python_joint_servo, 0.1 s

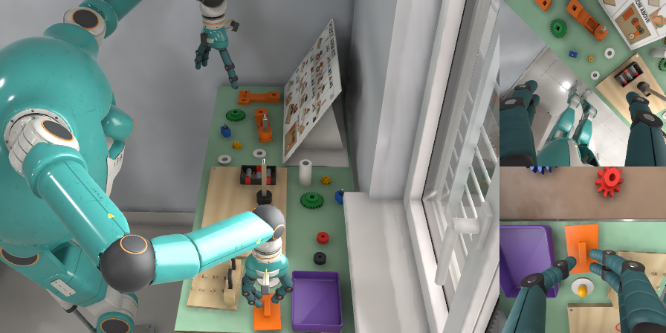R joints 70 76 -66 98 83 -73 -136, 479 -348 54, 0 0 -100, -100 7 0, 18, tips 0 -18 146, 12 18 146, -12 17 146. L joints 86 86 -52 124 -78 95 8, 397 270 261, 0 0 -100, 60 -80 0, 126, tips 0 75 145, 12 -74 147, -12 -74 147. Torso joints 437. Base. Camera 414 -1147 1114, 3 76 -65, 100 -7 -3
right.servo_j([1.216, 1.325, -1.146, 1.716, 1.440, -1.274, -2.380])
right.gripper.move(0.018)
right.move_thumb(0.000, -0.018, 0.146)
right.move_index(0.012, 0.018, 0.146)
right.move_middle(-0.012, 0.017, 0.146)
left.servo_j([1.500, 1.496, -0.901, 2.166, -1.367, 1.658, 0.133])
left.gripper.move(0.126)
left.move_thumb(0.000, 0.075, 0.145)
left.move_index(0.012, -0.074, 0.147)
left.move_middle(-0.012, -0.074, 0.147)
torso.move(0.437)
base.move(0.000, 0.000, 0.000)

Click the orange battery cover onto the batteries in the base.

right.servo_j([1.211, 1.321, -1.148, 1.714, 1.434, -1.268, -2.378])
right.gripper.move(0.021)
right.move_thumb(0.000, -0.022, 0.145)
right.move_index(0.012, 0.021, 0.146)
right.move_middle(-0.012, 0.021, 0.146)
